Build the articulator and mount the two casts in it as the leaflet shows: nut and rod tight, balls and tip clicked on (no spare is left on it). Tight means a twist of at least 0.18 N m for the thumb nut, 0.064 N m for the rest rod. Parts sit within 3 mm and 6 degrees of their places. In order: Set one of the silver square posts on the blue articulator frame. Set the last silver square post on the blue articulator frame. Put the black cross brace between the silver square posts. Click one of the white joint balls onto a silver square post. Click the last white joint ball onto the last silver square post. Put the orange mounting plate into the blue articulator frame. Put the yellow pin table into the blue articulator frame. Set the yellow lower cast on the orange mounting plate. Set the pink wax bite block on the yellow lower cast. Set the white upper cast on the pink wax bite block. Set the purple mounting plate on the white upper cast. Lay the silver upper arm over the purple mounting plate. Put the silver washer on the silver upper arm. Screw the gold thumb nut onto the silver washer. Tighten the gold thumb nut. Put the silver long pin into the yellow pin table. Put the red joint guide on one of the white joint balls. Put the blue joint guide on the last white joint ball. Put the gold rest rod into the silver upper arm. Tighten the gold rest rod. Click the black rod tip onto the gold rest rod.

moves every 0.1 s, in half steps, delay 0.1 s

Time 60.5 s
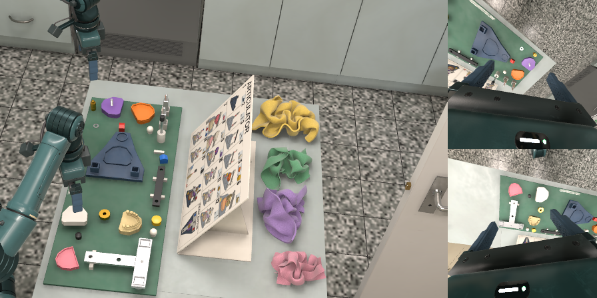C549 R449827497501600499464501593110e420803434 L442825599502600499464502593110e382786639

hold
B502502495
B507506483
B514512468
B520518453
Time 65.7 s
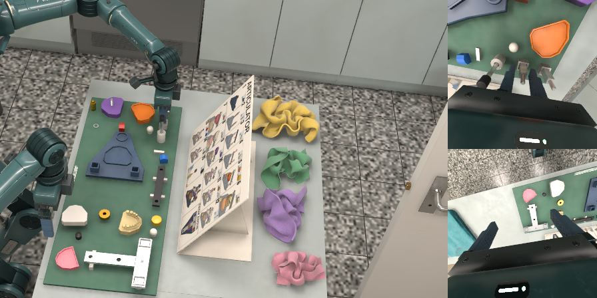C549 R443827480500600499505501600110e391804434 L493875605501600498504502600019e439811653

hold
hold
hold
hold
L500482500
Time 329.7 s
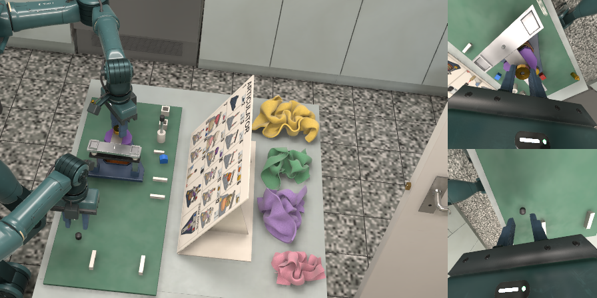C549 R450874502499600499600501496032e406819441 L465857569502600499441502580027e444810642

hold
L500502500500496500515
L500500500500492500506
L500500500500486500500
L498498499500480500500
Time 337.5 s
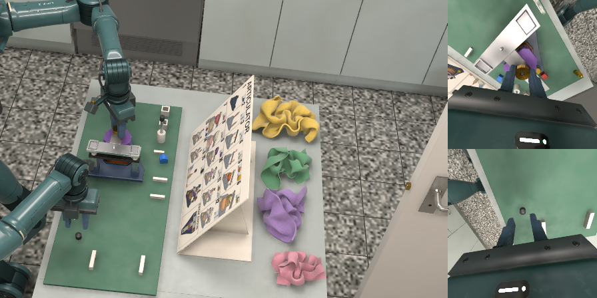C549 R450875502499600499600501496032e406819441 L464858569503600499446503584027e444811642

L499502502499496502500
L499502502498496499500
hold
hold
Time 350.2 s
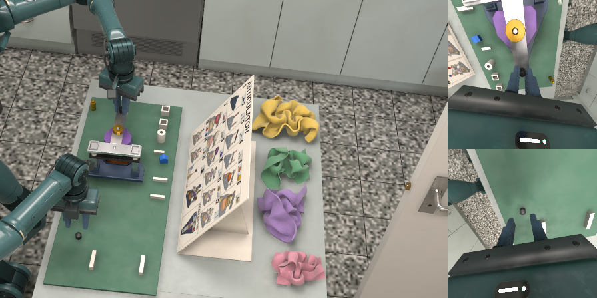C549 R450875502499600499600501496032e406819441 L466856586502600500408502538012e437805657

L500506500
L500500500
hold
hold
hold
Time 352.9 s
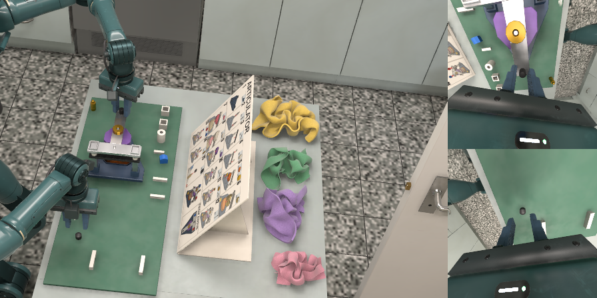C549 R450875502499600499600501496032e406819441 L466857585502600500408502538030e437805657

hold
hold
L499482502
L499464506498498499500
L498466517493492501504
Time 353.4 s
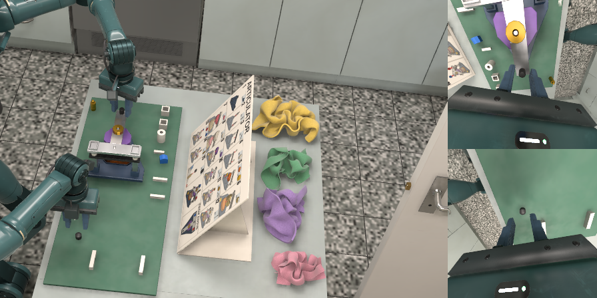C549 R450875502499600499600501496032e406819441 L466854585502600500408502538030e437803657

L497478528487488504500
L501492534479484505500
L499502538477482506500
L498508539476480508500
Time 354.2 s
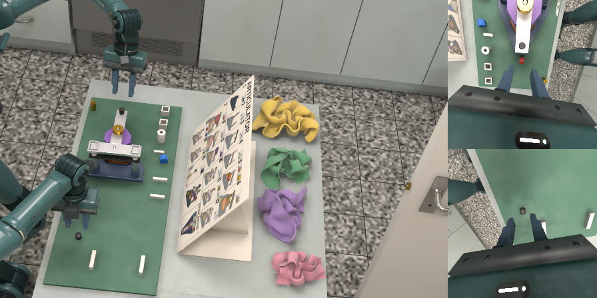C549 R450875502499600499600501496032e406819441 L467851601498595468401502511036e420811678

L499552520480488504496
L498570508484492501500
L499576497488494501500
L498572486493496501500
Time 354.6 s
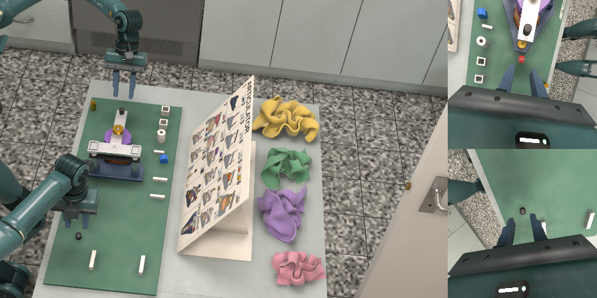C549 R450875502499600499600501496032e406819441 L466863604499591458400501505032e414818683

L497560479e508514493
L497546479
L501528485
L499516493
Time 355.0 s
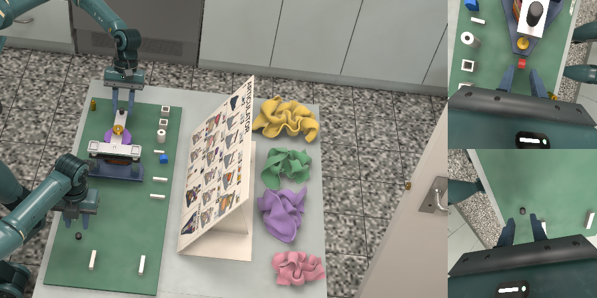C549 R450875502499600499600501496032e406819441 L466874600499590456400501503032e416820681

hold
hold
hold
L501500498500500500496
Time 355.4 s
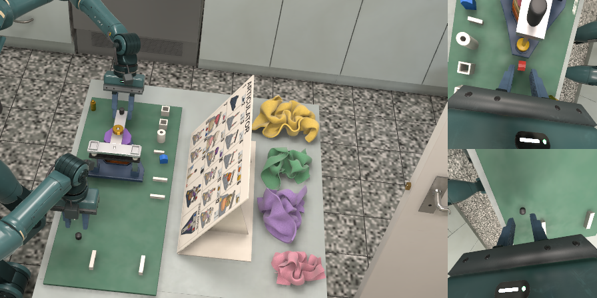C549 R450875502499600499600501496032e406819441 L466875599499590456400501503032e416821681

L501504498500496500500
L502508496500494500500
L500510496500494500500
L499510493500494500500
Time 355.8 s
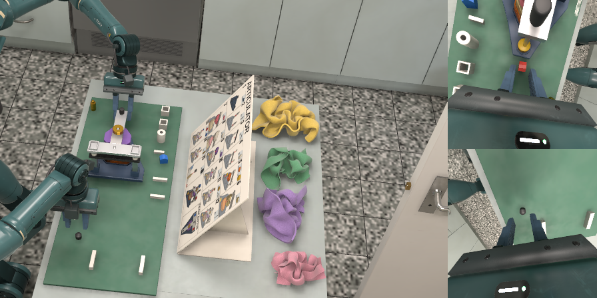C549 R450875502499600499600501496032e406819441 L466877598501590456400501500028e416821681

L501510494500494500500
L501510494500494500500
L503510495
L501508494500498500500
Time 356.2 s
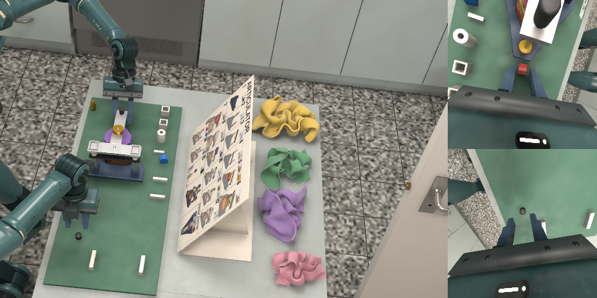C549 R450875502499600499600501496032e406819441 L467879597503590456400501496028e417822681

L501508494
L500508496
L499506497
L499504497
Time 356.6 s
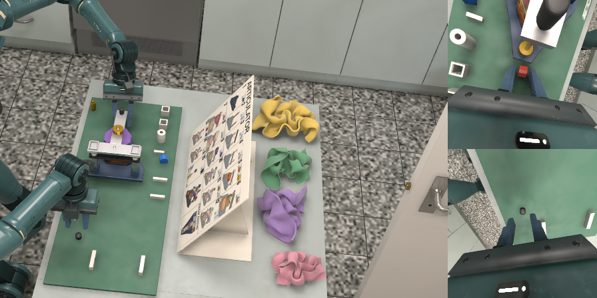C549 R450875502499600499600501496032e406819441 L467881596503590456400501495028e417823680

hold
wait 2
L500500500500500500472
hold
hold
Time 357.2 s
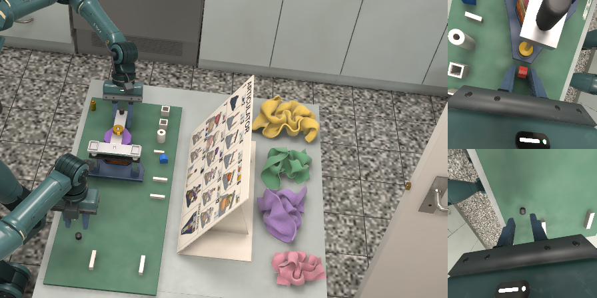C549 R450875502499600499600501496032e406819441 L467881596503590456400501496023e418823680

hold
hold
hold
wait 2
L500480509
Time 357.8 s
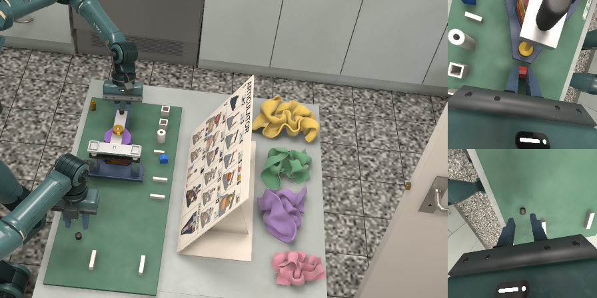C549 R450875502499600499600501496032e406819441 L467881596503590456400501496015e418823680

L499458520
L497436523
L493424523500502500500
L487416513500504500500
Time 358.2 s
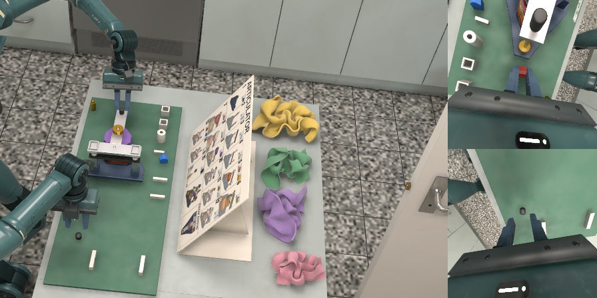C549 R450875502499600499600501496032e406819441 L466868600503590456400501496015e414818683

L481414502500508500500
L475418488500510500500
Re500500500 L470424474499510502500e510470494
L470444449
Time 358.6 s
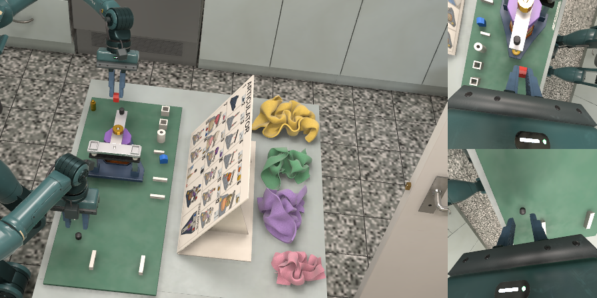C549 R450875502499600499600501496032e406819441 L461851598500589455400501502015e414813683

L472462430
L477478417
L481488412500500500500
L483496409
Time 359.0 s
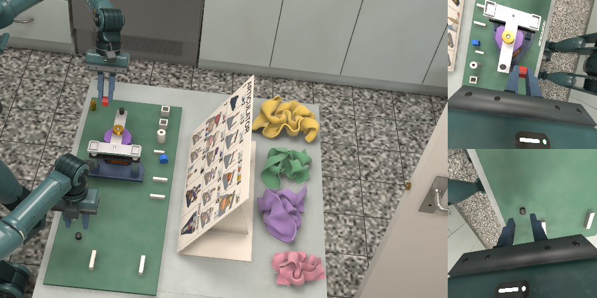C549 R450875502499600499600501496032e406819441 L455845581499590456400501503015e424810675

L486500408
L490500408e551486434
L493502411
L495510426
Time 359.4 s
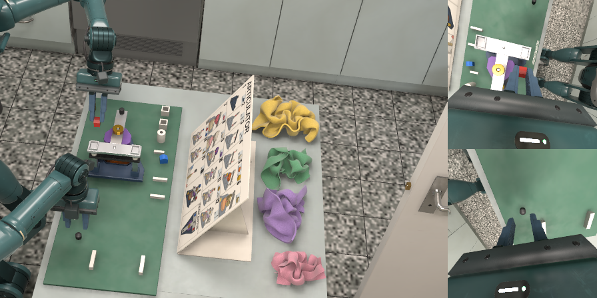C549 R450875502499600499600501496032e406819441 L453845561499590456400501503015e435807661

L495520444
L497528470
L500530491
L500520500
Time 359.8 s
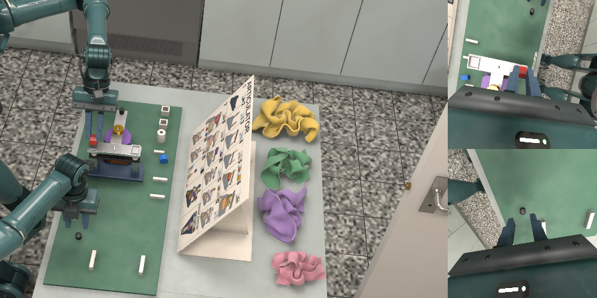C549 R450875502499600499600501496032e406819441 L452850554499590456400501503015e439809655

hold
hold
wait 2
L499502502
L499504502
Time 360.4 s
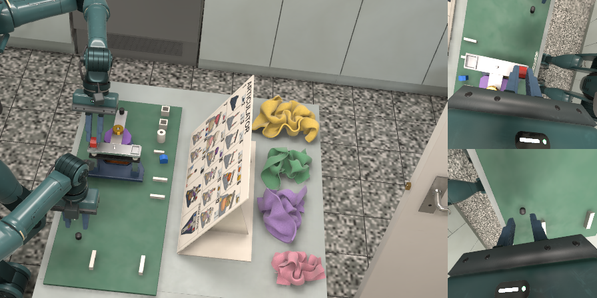C549 R450875502499600499600501496032e406819441 L452851554500590456400501503015e439810655

L499506502
L500506500
L500506500
L500506500
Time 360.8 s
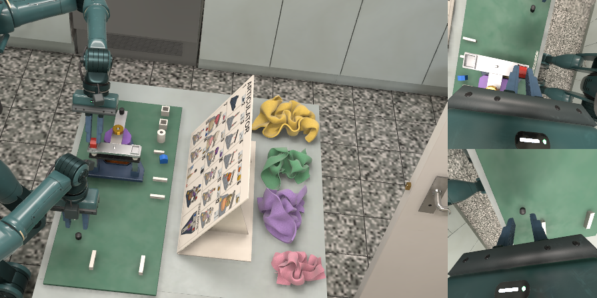C549 R450875502499600499600501496032e406819441 L452852554500590455400501503015e438810655

L499506502
L499506502
L500508500
L500500500500500500500
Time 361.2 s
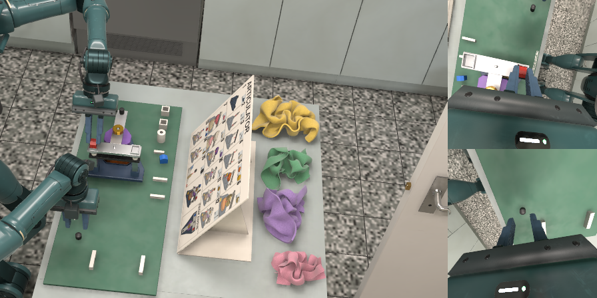C549 R450875502499600499600501496032e406819441 L452853554500589455400501503015e438811656

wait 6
L500502500
L500504500
L500506500
hold
L500508500
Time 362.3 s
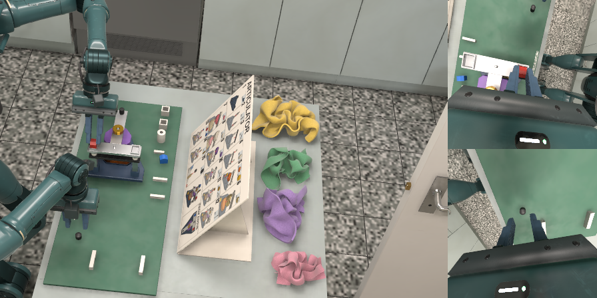C549 R450875502499600499600501496032e406819441 L452853554500589454400501503015e438811656

L499510502
L500500500
hold
hold
hold
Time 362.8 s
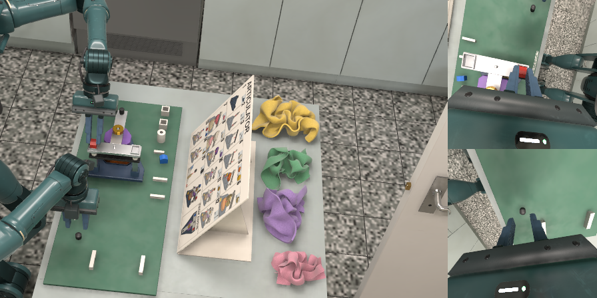C549 R450875502499600499600501496032e406819441 L452853554500589455400501503015e438811655

hold
hold
L499502502500500500515
L499502502500500500512
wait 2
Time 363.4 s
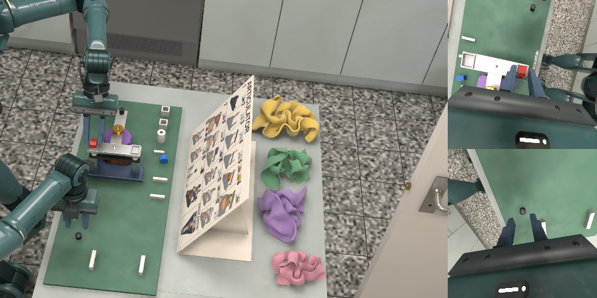C549 R450875502499600499600501496032e406819441 L452853554500589455400501503027e438811656

hold
hold
L500480509
L502462519502502501500
L510454525503508499500
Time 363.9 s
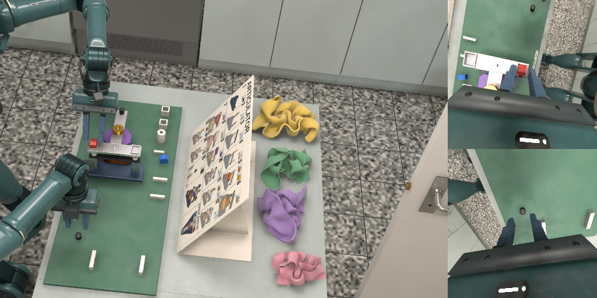C549 R450875502499600499600501496032e406819441 L452849556499590456400501503027e438809657

L523458525503514499500
L534474517504522497500
L539492511504530496500
L543500508506534496500
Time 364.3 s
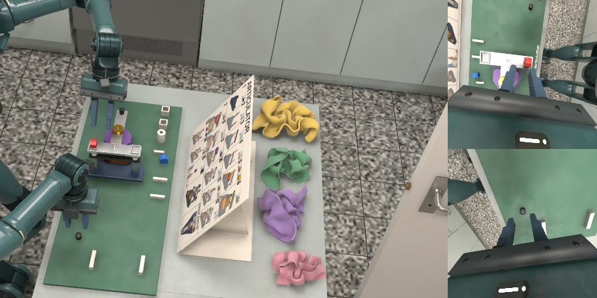C549 R450875502499600499600501496032e406819441 L458843560494591458402503519027e438808656

L545502509506534496500
L546504507506536496500
L547504508506536496500
L548502506506534496500
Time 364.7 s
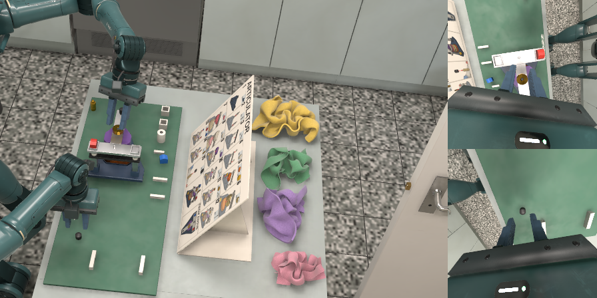C549 R450875502499600499600501496032e406819441 L469844562485593466412503547027e441808648

L548502506504534496500
L547502508504534496500
L547502508505534494500
L547502508507534495500
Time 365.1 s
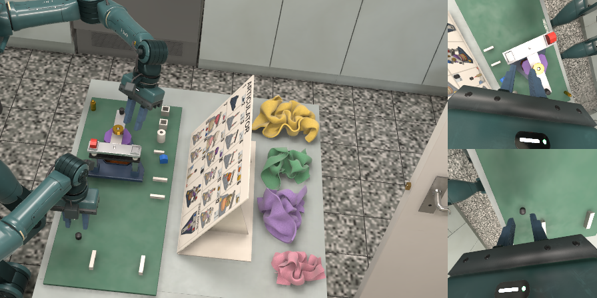C549 R450875502499600499600501496032e406819441 L477845564481594473425504566027e444808639

L545504509506534496500
L545504509504534496500
L545508509505534494500
L543516508505534494500
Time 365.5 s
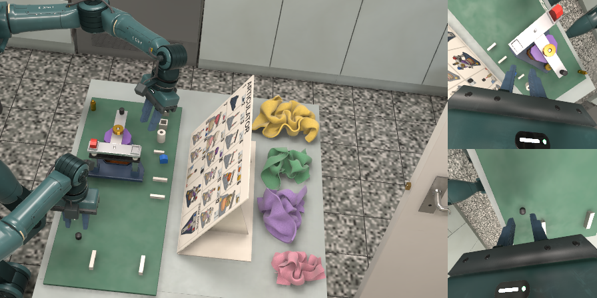C549 R450875502499600499600501496032e406819441 L486846567478596482444503583027e446806627

L541528507505536494500
L540546509504536496500
L538564510503534495500
L533574510501534494500
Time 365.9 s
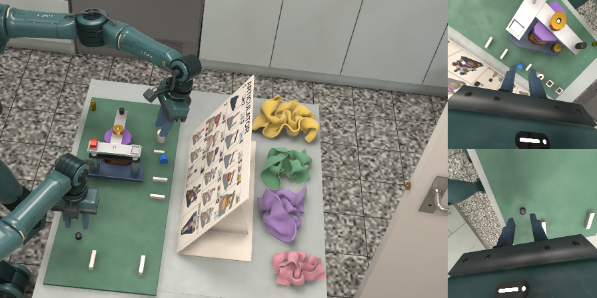C549 R450875502499600499600501496032e406819441 L494855569477597491468502595027e447809613

L527576509502532492500
L512574504503520495500
L500566500501508498500
L495552497
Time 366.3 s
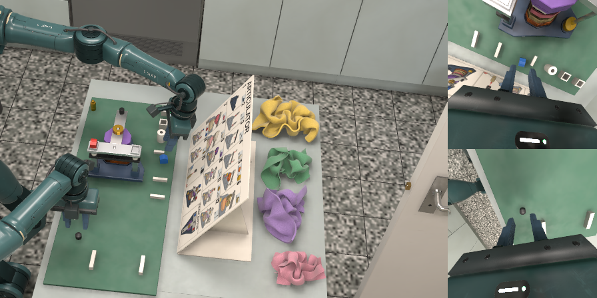C549 R450875502499600499600501496032e406819441 L497872571479598495483501599027e446816608

L494536499
L496518500
hold
hold
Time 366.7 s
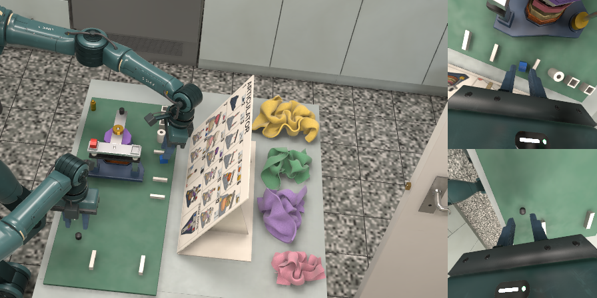C549 R450875502499600499600501496032e406819441 L496876571479598495483501599027e446818610

L501500498
hold
hold
L500500500500500500503
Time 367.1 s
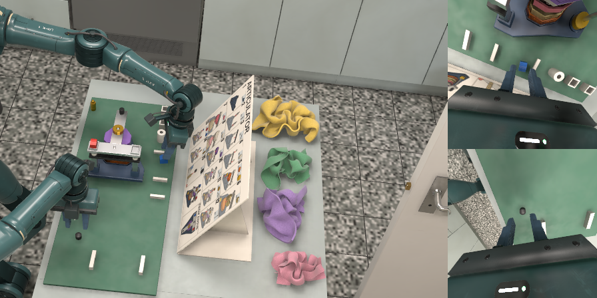C549 R450875502499600499600501496032e406819441 L496876571479598495483502599027e446818609

L500504500
L500506500500500500495
L499510502
L499510502
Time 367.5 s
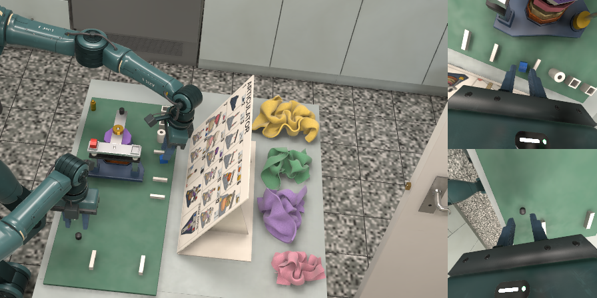C549 R450875502499600499600501496032e406819441 L496877571479598495483502599025e446819609

L497512501
L497512501
L497512501
L498510499
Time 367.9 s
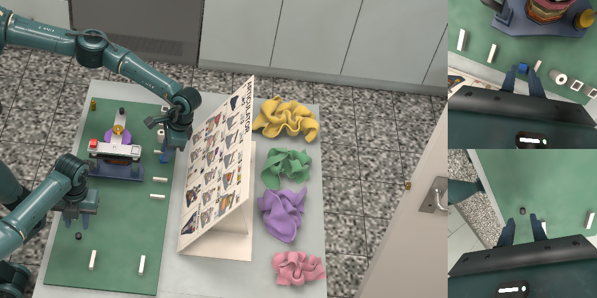C549 R450875502499600499600501496032e406819441 L496880571479598495483502599025e446820610

L496512498
L496512500
L497510501
L500506500
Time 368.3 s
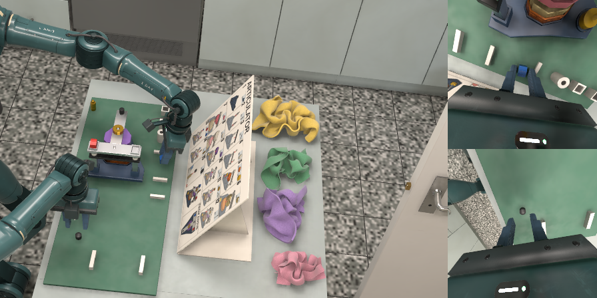C549 R450875502499600499600501496032e406819441 L495882571479598495483502599025e446822611

hold
hold
L500500500500498500475
hold
L500500500500500500500
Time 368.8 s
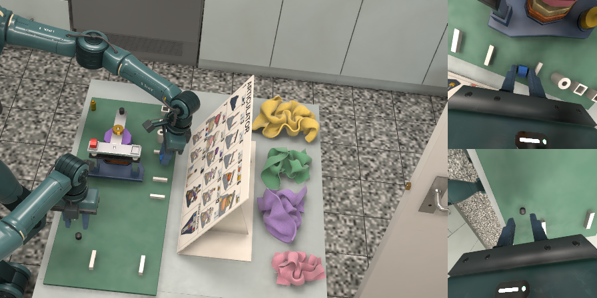C549 R450875502499600499600501496032e406819441 L495882571479598495482501598019e446822611

hold
hold
hold
L498480499
L496456500
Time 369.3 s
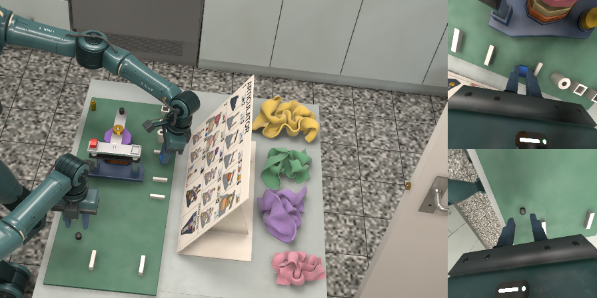C549 R450875502499600499600501496032e406819441 L495881571479598495482501598015e446821612

L495432502
L493424501500498500500
L493432496500486500500
L492448494500474500500
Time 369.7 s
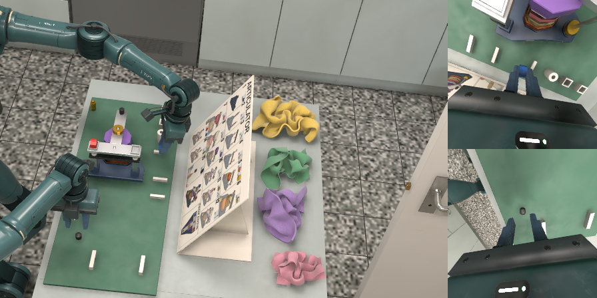C549 R450875502499600499600501496032e406819441 L494867571480598494480502598015e447814616

L493456492499468502500
L493456492499466502500
L494456490500466500500
L494458490500466500500
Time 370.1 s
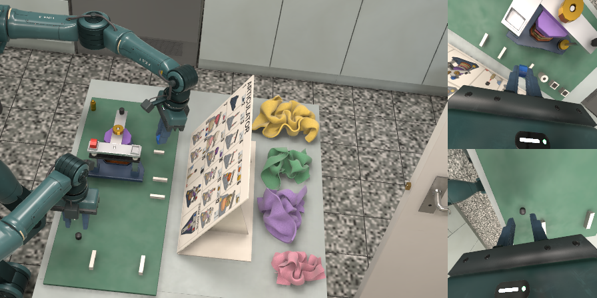C549 R450875502499600499600501496032e406819441 L493856568482598489455502589015e447809620

L490462488500466500500
L488464487500466500500
L487470487500464500500
L484478488499464502500
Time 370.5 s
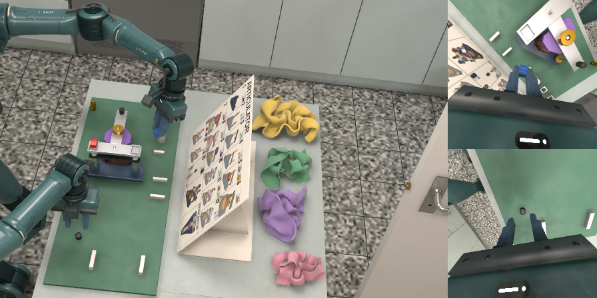C549 R450875502499600499600501496032e406819441 L491849565485598485436502577015e447806624

L484484488499466502500
L484490488500466500500e496488522
L482494487500466500500
L481496484500466500500
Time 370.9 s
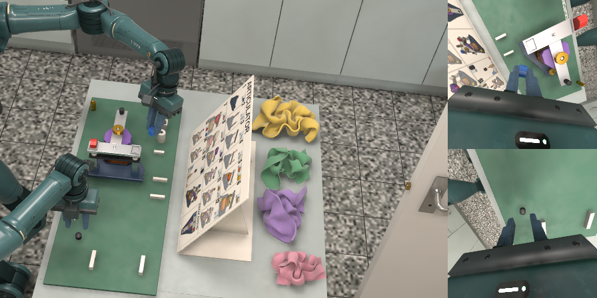C549 R450875502499600499600501496032e406820441 L488847562489598482418501557015e446804629

L481496484500466500500
L479498483500466500500
L479498483500466500500
L481498484500466500500
